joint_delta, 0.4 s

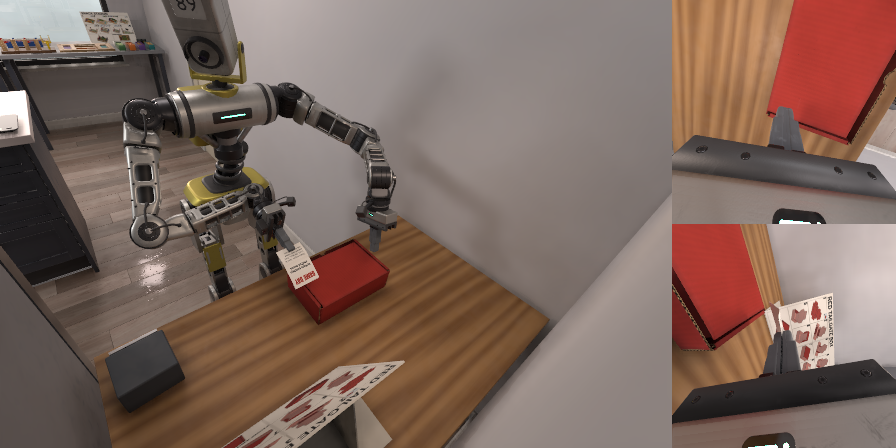R joints 39 20 -84 116 -32 -92 -8, 446 -17 979, 96 0 -29, 29 0 96, 0. L joints 64 39 -64 84 66 -80 -50, 560 203 961, 26 -13 -96, -97 -3 -25, 0. Torso joints 482. Base. Camera 995 -348 1567, -59 53 -61, 62 78 8

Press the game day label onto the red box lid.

R518315503326508487492499 B500500500
